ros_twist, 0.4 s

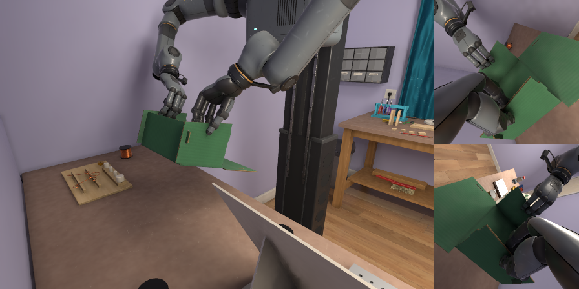R 451 -140 270, 52 4 -86, -7 100 0, 0, tips 17 41 122, 24 54 123, 6 55 123, -13 55 121. L 444 78 275, 51 5 -86, -6 100 2, 0, tips 17 -39 123, 24 -52 124, 6 -52 124, -13 -52 121. Base. Camera 780 574 445, -56 -76 -34, -80 60 -2

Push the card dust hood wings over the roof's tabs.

right_twist: {linear: {x: -0.019, y: 0.020, z: -0.015}, angular: {x: 0.01, y: -0.27, z: -0.01}}
right_gripper: {position: 0.000}
right_thumb: {thumb_x: 0.000, thumb_y: 0.000, thumb_z: 0.000}
right_index: {index_x: 0.000, index_y: 0.000, index_z: 0.000}
right_middle: {middle_x: 0.000, middle_y: 0.000, middle_z: 0.000}
right_ring: {ring_x: 0.000, ring_y: 0.000, ring_z: 0.000}
left_twist: {linear: {x: -0.012, y: 0.020, z: -0.011}, angular: {x: 0.01, y: -0.25, z: -0.01}}
left_gripper: {position: 0.000}
left_thumb: {thumb_x: 0.000, thumb_y: 0.000, thumb_z: 0.000}
left_index: {index_x: 0.000, index_y: 0.000, index_z: 0.000}
left_middle: {middle_x: 0.000, middle_y: 0.000, middle_z: 0.000}
left_ring: {ring_x: 0.000, ring_y: 0.000, ring_z: 0.000}
cmd_vel: {linear: {x: 0.000, y: 0.000}, angular: {z: 0.000}}
